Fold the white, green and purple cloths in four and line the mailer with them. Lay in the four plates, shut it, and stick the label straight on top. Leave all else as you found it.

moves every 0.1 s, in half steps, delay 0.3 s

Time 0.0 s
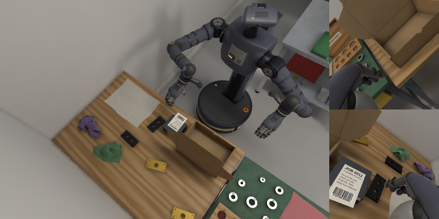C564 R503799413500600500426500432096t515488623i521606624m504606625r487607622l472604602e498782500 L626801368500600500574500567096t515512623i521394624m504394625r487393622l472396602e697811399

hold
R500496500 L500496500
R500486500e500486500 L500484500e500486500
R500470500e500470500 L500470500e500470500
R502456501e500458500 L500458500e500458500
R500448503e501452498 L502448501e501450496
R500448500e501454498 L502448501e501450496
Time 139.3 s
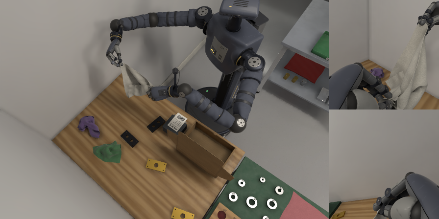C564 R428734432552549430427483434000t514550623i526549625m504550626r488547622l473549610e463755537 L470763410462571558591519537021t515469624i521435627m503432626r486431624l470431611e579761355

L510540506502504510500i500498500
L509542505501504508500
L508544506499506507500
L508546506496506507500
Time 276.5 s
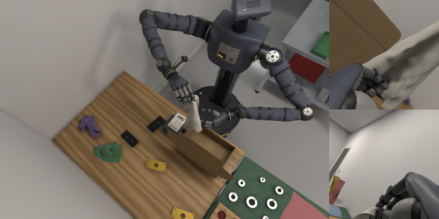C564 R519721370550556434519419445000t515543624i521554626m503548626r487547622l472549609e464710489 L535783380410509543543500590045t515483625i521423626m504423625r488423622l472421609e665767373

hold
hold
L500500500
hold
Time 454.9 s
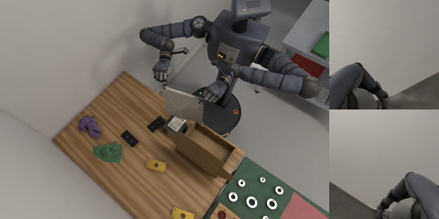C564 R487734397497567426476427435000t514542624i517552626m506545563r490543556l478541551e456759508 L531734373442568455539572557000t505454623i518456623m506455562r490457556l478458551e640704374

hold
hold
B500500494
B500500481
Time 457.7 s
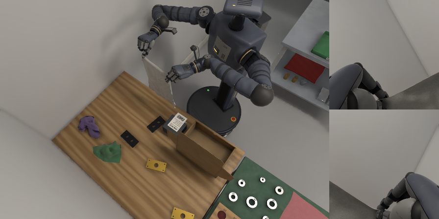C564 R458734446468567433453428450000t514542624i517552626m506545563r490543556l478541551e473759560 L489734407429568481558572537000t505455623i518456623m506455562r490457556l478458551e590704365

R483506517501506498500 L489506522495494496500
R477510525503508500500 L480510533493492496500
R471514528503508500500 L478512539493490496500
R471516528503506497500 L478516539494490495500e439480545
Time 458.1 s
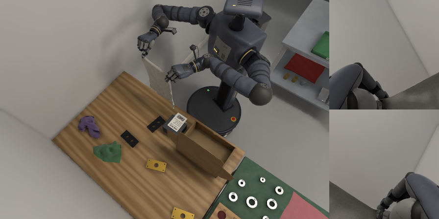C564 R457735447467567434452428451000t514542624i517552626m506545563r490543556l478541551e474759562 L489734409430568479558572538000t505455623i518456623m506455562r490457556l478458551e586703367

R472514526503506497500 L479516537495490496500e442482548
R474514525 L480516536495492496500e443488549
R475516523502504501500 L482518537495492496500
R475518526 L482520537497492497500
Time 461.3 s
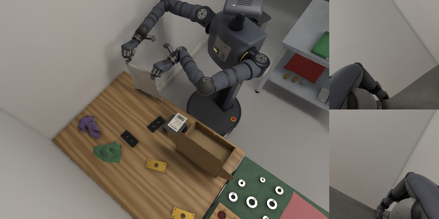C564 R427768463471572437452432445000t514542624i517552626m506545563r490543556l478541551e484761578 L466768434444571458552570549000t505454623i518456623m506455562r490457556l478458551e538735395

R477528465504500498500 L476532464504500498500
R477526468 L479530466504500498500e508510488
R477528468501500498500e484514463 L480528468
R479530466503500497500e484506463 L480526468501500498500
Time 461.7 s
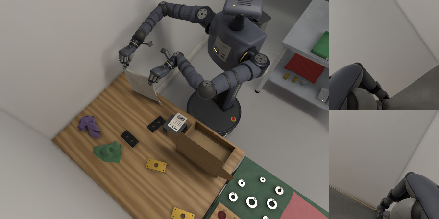C564 R422775455473574439451435443000t514542624i517552626m506545563r490543556l478541551e480765570 L460775427446573459553568551000t505454623i518456623m506455562r490457556l478458551e540739391

R479526469e485508461 L479526469503500497500
R480528470503502500500e488514464 L479528472
R480526470503502500500e490512465 L479524472503500500500
R480526470503500497500e488508464 L481524473503500500500
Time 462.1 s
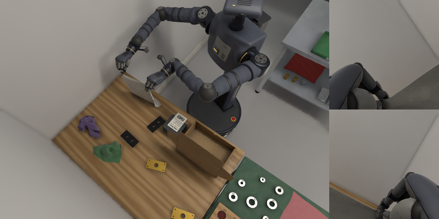C564 R417782448475576440450437441000t514542624i517552626m506545563r490543556l478541551e476768562 L456782420447575460554566552000t505454623i518456623m506455562r490457556l478458551e541741389

R480526470 L482526472
R480526470503500500500 L483526470504502498500
R482526472 L482526469
R482526472503500500500 L482526469501500498500
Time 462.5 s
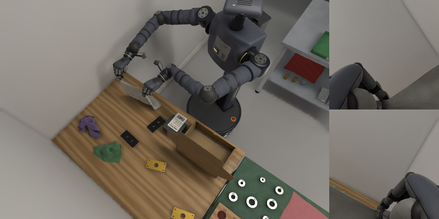C564 R412787442476577441448438440000t514542624i517552626m506545563r490543556l478541551e474770554 L451787414448576462555564553000t505454623i518456623m506455562r490457556l478458551e542744388

R481526473 L480528470501500498500
R481526473501502498500 L480526470503500500500
R481526473503502497500 L480524470504500498500
R480524470 L482524472
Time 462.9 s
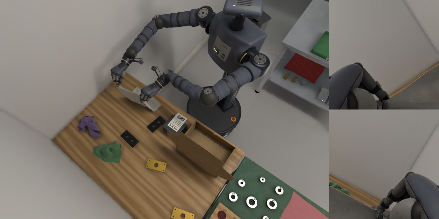C564 R408793436476578443448440439000t514542624i517552626m506545563r490543556l478541551e471770546 L447793407449578463556563554000t505454623i518456623m506455562r490457556l478458551e543748386

R479524469503500500500 L482522472501500498500
R478524471503500500500 L482524472501500498500
R478522473501500498500 L479524472503500500500e499506504
R479522475501500498500 L481522473503500500500
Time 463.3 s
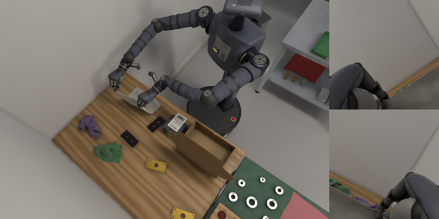C564 R404799430477580444447441439000t514542624i517552626m506545563r490543556l478541551e470770537 L443799401450579465557561556000t505454623i518456623m506455562r490457556l478458551e543751386

R484518481 L486516480
R491512489503500500500 L492512488
R495504496 L497504495
R498500499
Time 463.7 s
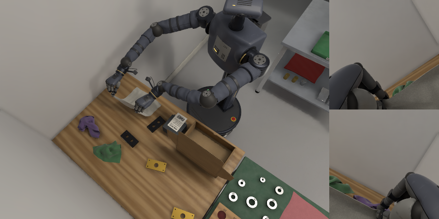C564 R399804424478581445447443438000t514542624i517552626m506545563r490543556l478541551e470771528 L438804395450580466557559557000t505454623i518456623m506455562r490457556l478458551e542753388

hold
hold
hold
L501500498
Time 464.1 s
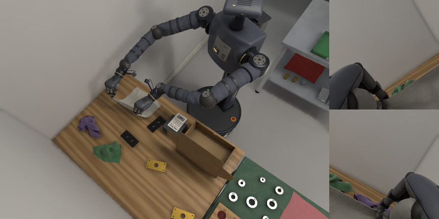C564 R399805423478581446447444437000t514542624i517552626m506545563r490543556l478541551e470772527 L437805394450580466557559557000t505454623i518456623m506455562r490457556l478458551e542754388

hold
R499498502
hold
hold
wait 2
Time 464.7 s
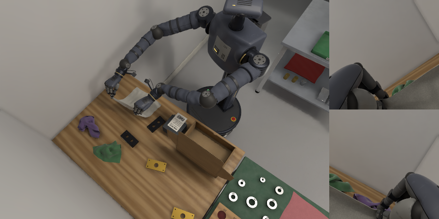C564 R398805423478581446447444437000t514542624i517552626m506545563r490543556l478541551e470772527 L437805394450580466557559557000t505454623i518456623m506455562r490457556l478458551e542754388

hold
R498500499 L498500499
R497502495 L497502495
R492504488 L492502488
R487506481 L489504483
R485506477 L487504481
R487506478 L490504481
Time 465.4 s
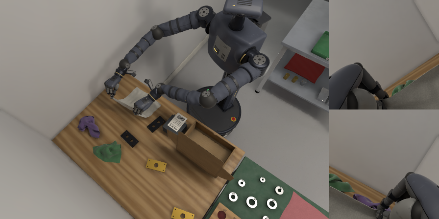C564 R398805422478581446447444437000t514542624i517552626m506545563r490543556l478541551e470772524 L437805393450580466557559557000t505454623i518456623m506455562r490457556l478458551e542754388

R488506480 L489504483
R490506481 L487506484
R492506485 L491504489
R495504490 L495502493
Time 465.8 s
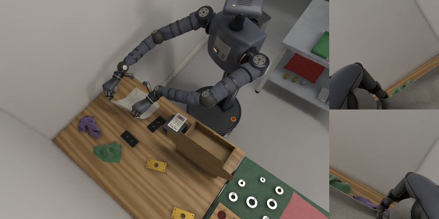C564 R395807418478581446447444437000t514542624i517552626m506545563r490543556l478541551e472774515 L434806389450580466557559557000t505454623i518456623m506455562r490457556l478458551e542756389

L498500496
hold
hold
L500500500
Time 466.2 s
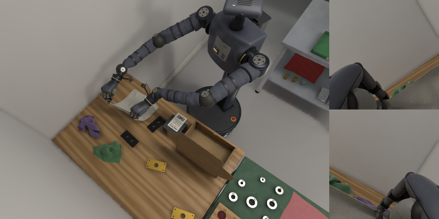C564 R393808415478581446447444437000t514542624i517552626m506545563r490543556l478541551e473775511 L432807387450580466557559557000t505454623i518456623m506455562r490457556l478458551e542757390

hold
L502500501
R503500505 L505500504501500498500
R508500512 L508502509
R516504521 L516504519
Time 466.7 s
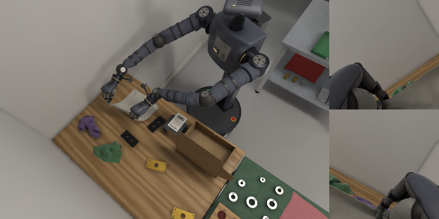C564 R393808415478581446447444437000t514542624i517552626m506545563r490543556l478541551e473775511 L432807387450580466557559557000t505454623i518456623m506455562r490457556l478458551e542757390

R521506528501498498500 L522506527501502498500e505494491
R524508533503498500500e488488558 L522508529e504492493
R525508532e488482558 L522508529503502500500
R525510532503500500500e492486553 L524512531504502498500
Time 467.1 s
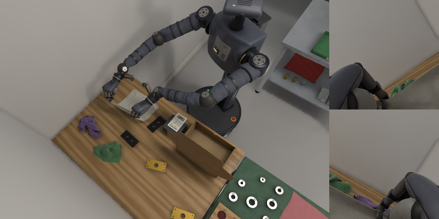C564 R396809419478582446447444436000t514542624i517552626m506545563r490543556l478541551e472775519 L435808391451581467558558557000t505454623i518456623m506455562r490457556l478458551e542756388

R525512529e494488547 L524512531
R525512529503498497500 L524512528503500497500
R524512531 L522512527503502497500
R525514532503500497500 L523514525
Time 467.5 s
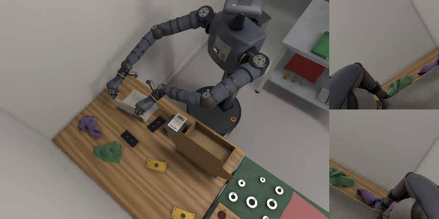C564 R401811426478582448447445435000t514542624i517552626m506545563r490543556l478541551e470772530 L440811397451582469559557557000t505454623i518456623m506455562r490457556l478458551e543756387

R527516530504502498500 L525516526501502498500
R526518528 L523518525503502497500
R525520526503502497500 L523520525e504504498
R523520525503502497500 L522522524504502498500e499504502
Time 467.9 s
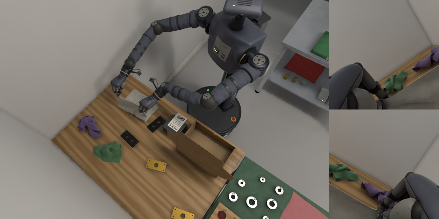C564 R407814432480584449446447434000t514542624i517552626m506545563r490543556l478541551e471772539 L445814403452583471561555557000t505454623i518456623m506455562r490457556l478458551e544758386

R523522525501502498500 L521522525
R522522527501504498500 L520522522503502497500
R522520527 L519522524
R519522527504502498500 L518522523501502498500
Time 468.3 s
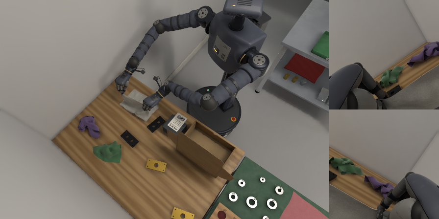C564 R412819438480585451444449434000t514542624i517552626m506545563r490543556l478541551e474778546 L450818408453584474562553558000t505454623i518456623m506455562r490457556l478458551e544760386

R518522525 L518524523501502498500
R519524524501502498500 L517526520503502497500
R518526525501502498500 L517526520
R518528525501502498500 L516526521503504500500e499512507
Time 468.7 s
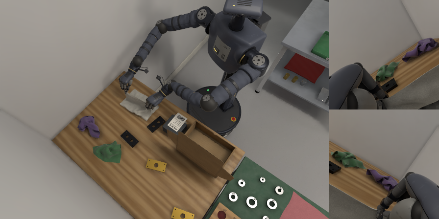C564 R416823444480586453443451434000t514542624i517552626m506545563r490543556l478541551e478783551 L454823413454585475564551557000t505454623i518456623m506455562r490457556l478458551e545763387

R520528522501502498500 L516528521e499512507
R519530521501502498500 L513528519501502498500
R516528519501502498500 L511526517501502498500
R511520515501502498500 L509518511
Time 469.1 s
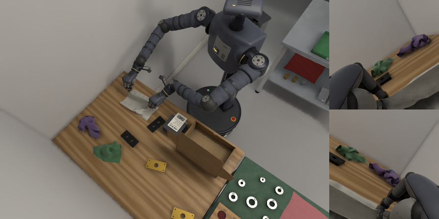C564 R421829449480587454441452435000t514542624i517552626m506545563r490543556l478541551e482786556 L458829418454586477565550557000t505454623i518456623m506455562r490457556l478458551e545766388

R507514511 L508512506
hold
L502502501
hold
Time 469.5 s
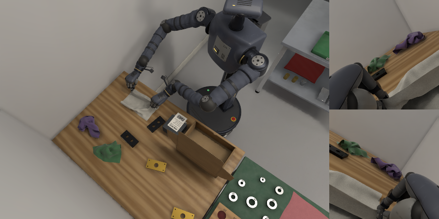C564 R423834452481587455440453436000t514542624i517552626m506545563r490543556l478541551e485789558 L460834420454586478566549557000t505454623i518456623m506455562r490457556l478458551e545769389

hold
R500494497 L498494499
R497488495 L498486496
R493476489 L495476490
R492468485500498503500 L493468486e499474489
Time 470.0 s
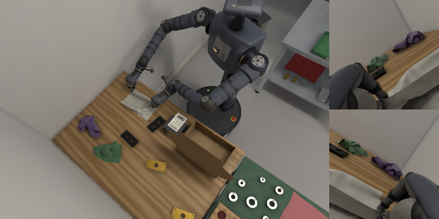C564 R423834452481587455440453435000t514542624i517552626m506545563r490543556l478541551e485789558 L460834421454586478566549557000t505454623i518456623m506455562r490457556l478458551e545769389

R489462483 L491462482499498502500
R486462480499500502500 L489462483
R484464479497500500500 L486464483499500502500
R484468479499498502500 L486466480499500502500
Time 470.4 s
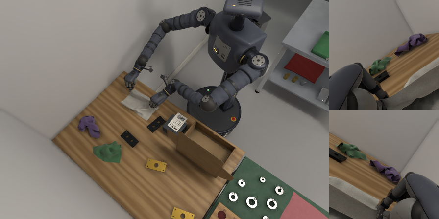C564 R421828449480587455441452435000t514542624i517552626m506545563r490543556l478541551e483786557 L458827418454586478566550557000t505454623i518456623m506455562r490457556l478458551e545765387

R482470477499498502500 L484468476499498502500
R481470476 L484470476499498502500
R481474476499500502500 L482474477496500502500e497478497
R479476475497500503500 L480474478
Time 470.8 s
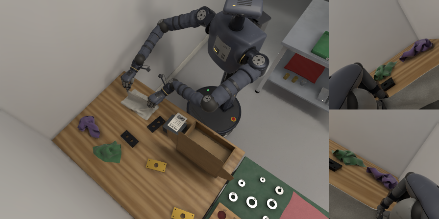C564 R417820445480586454442451435000t514542624i517552626m506545563r490543556l478541551e479783553 L455820414453585477565551557000t505454623i518456623m506455562r490457556l478458551e546761385

R479478472496498502500 L478476473499498502500
R479476469497498503500e480478468 L478478471499498502500
R477478468497500503500 L478478471497498503500
R476480467497500503500 L479478469497498503500
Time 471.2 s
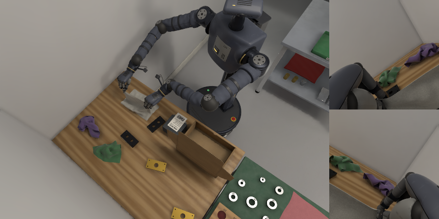C564 R413815439479585452443449436000t514542624i517552626m506545563r490543556l478541551e476780547 L450814408453584475564553556000t505454623i518456623m506455562r490457556l478458551e545757384

R476484467497498503500 L477482468497498503500
R476486467 L477488468497500503500e496490502
R474492465497500500500 L476494467497500503500
R474496462496500502500 L474498465496500502500
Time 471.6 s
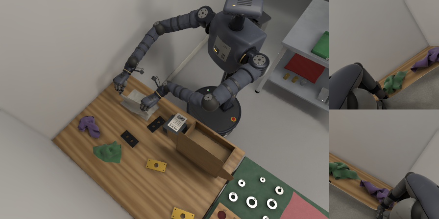C564 R408811432478584450444447436000t514542624i517552626m506545563r490543556l478541551e472776539 L445810402452583472562555556000t505454623i518456623m506455562r490457556l478458551e545756384

R472502458 L471506463496500502500
R470508459497500503500 L471510460497500503500
R473512464496502505500 L474514465497500503500
R479518475 L481516473
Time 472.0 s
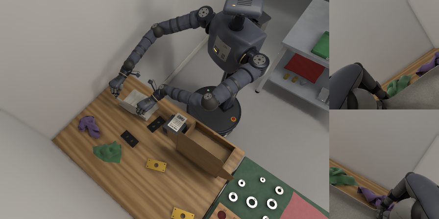C564 R402810424477583448445445437000t514542624i517552626m506545563r490543556l478541551e470772529 L439810394450582470561557555000t505454623i518456623m506455562r490457556l478458551e544756385

R488528490 L492526488499502502500e494514510
R496538502 L498534499
R504542508499502502500 L503538505499502502500
R508538512499504502500 L505536507
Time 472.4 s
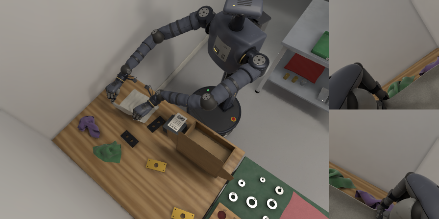C564 R397814418476581447446443438000t514542624i517552626m506545563r490543556l478541551e472776518 L435814388449581470561558554000t505454623i518456623m506455562r490457556l478458551e544759387

R513526519 L511526512500502500500
R518514525501500498500 L516514521501502498500
R522506529 L524506531
R525504532503500497500e496496549 L528506534503500500500e504496493
